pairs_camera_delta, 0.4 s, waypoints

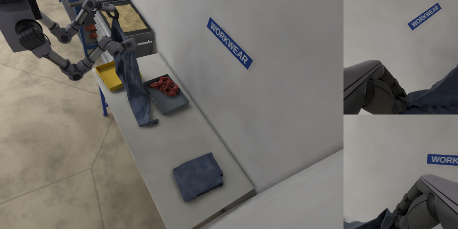R -286 -513 1557, 1 -17 99, 90 -43 -9, 0, tips 11 38 123, 20 48 125, 5 50 127, -11 47 122, -28 48 109. L -440 -757 1697, 32 48 82, -93 30 19, 0, tips 11 -41 123, 21 -49 125, 5 -51 127, -11 -47 122, -28 -48 109. Base. Camera 2415, 16 -56 -81

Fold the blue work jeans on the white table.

R: position x=+0 y=-1 z=-2 rotation rx=-0.1 ry=+0.1 rz=-0.1 thumb thumb_x=+8 thumb_y=+34 thumb_z=-18 index index_x=-2 index_y=-20 index_z=-10 middle middle_x=+0 middle_y=-14 middle_z=-8 ring ring_x=+0 ring_y=+0 ring_z=+0 little little_x=+0 little_y=+0 little_z=+0 | L: position x=+0 y=-2 z=-2 rotation rx=+0.1 ry=-0.1 rz=+0.0 thumb thumb_x=+9 thumb_y=-33 thumb_z=-18 index index_x=-2 index_y=+21 index_z=-11 middle middle_x=+0 middle_y=+12 middle_z=-7 ring ring_x=-1 ring_y=-1 ring_z=+0 little little_x=+0 little_y=-1 little_z=+1 | base forward=+0 left=+0 turn_left=+0.0
